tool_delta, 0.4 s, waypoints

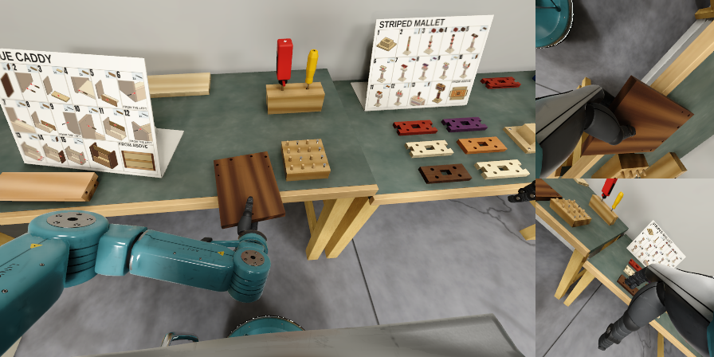R 487 388 169, 0 100 0, -9 0 100, 96, tips 15 -12 123, 21 106 124, 4 106 125. L -45 530 291, 1 0 100, 0 -100 0, 11, tips 14 -36 124, 20 -61 125, 4 -62 125. Base. Head -5 55. Camera 1342, 0 82 57, 100 0 0

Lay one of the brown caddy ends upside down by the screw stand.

R500501500500500500500 L500501500500500500502t500502500i500498500m500499500 B500501500 E500500
